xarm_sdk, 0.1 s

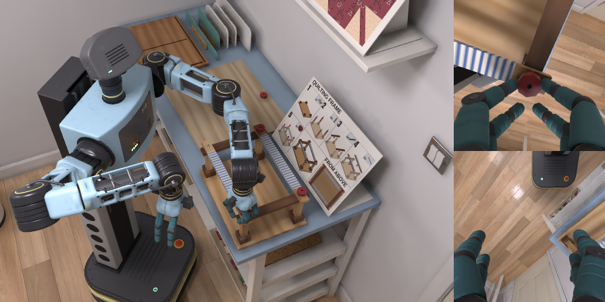R 360 -252 1137, 0 0 -100, 0 100 0, 112, tips 19 -66 131, 19 66 131, -19 66 131, -19 -66 131. L 495 -87 1008, 0 0 -100, 91 -42 0, 26, tips 19 21 131, 19 -21 131, -19 -15 130, -19 12 129. Base. Camera 732 -858 2259, -23 61 -76, 93 36 1
right.set_servo_cartesian([360.0, -251.6, 1137.2, 179.9, -0.1, -180.0])
right.set_gripper_position(850)
right.move_thumb(18.6, -65.9, 131.2)
right.move_index(18.6, 65.7, 131.2)
right.move_middle(-18.6, 65.7, 131.2)
right.move_ring(-18.6, -65.7, 131.2)
left.set_servo_cartesian([494.9, -87.1, 1007.9, 180.0, -0.1, 65.3])
left.set_gripper_position(195)
left.move_thumb(19.1, 20.8, 131.0)
left.move_index(18.6, -21.0, 131.3)
left.move_middle(-18.6, -14.6, 129.6)
left.move_ring(-18.6, 12.2, 129.4)
base.move(0.0, 0.0, 0.0)

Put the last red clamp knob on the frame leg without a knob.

right.set_servo_cartesian([360.1, -251.5, 1137.2, 179.9, -0.1, -180.0])
left.set_servo_cartesian([488.0, -81.3, 1008.2, 180.0, -0.1, 36.8])
left.set_gripper_position(78)
left.move_thumb(19.1, 16.8, 130.0)
left.move_index(18.6, -15.0, 129.3)
left.move_middle(-18.6, -12.6, 128.6)
left.move_ring(-18.6, 10.2, 128.4)
base.move(0.2, -0.1, 0.0)
